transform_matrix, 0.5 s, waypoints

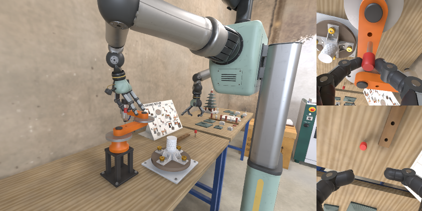R 393 -325 182, 0 0 -100, 93 37 0, 39, tips 0 -29 129, 23 102 129, 0 28 131, -23 103 129. L 450 343 335, 4 -26 -97, 99 17 -1, 15, tips 0 16 145, 23 -82 144, 0 -17 146, -23 -89 140. Base. Camera -125 801 496, 62 -76 -19, -77 -63 4
right matrix: -0.369 0.929 -0.001 0.393 0.929 0.369 -0.002 -0.325 -0.002 -0.002 -1.000 0.182; gripper: 0.039; thumb: 0.000 -0.029 0.129; index: 0.023 0.102 0.129; middle: 0.000 0.028 0.131; ring: -0.023 0.103 0.129
left matrix: -0.164 0.986 0.036 0.450 0.952 0.167 -0.258 0.343 -0.260 -0.008 -0.965 0.335; gripper: 0.015; thumb: 0.000 0.016 0.145; index: 0.023 -0.082 0.144; middle: 0.000 -0.017 0.146; ring: -0.023 -0.089 0.140
base: 0.000 0.000 0.000

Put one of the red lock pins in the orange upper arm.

right matrix: -0.369 0.929 0.004 0.393 0.929 0.369 0.000 -0.326 -0.001 0.004 -1.000 0.182; thumb: 0.000 -0.030 0.129; index: 0.023 0.102 0.130; middle: 0.000 0.029 0.130; ring: -0.023 0.102 0.130
left matrix: -0.166 0.985 0.041 0.449 0.953 0.171 -0.250 0.343 -0.253 -0.003 -0.967 0.314; gripper: 0.001; thumb: 0.000 0.009 0.143; middle: 0.000 -0.006 0.143
